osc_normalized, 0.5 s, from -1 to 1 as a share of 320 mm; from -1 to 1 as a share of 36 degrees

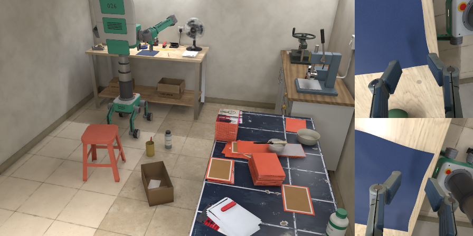R 378 -196 123, 1 -1 -100, -100 -3 -1, 37. L 380 -35 126, 0 0 -100, -100 -2 0, 40. Base. Camera -3049 -1515 1156, 85 25 -47, 28 -96 0

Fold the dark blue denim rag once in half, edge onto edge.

[0.000, 0.001, -0.019, 0.010, 0.008, -0.018, 0.36, -0.002, 0.002, -0.019, 0.003, 0.001, -0.017, 0.36, 0.000, 0.000, 0.000]
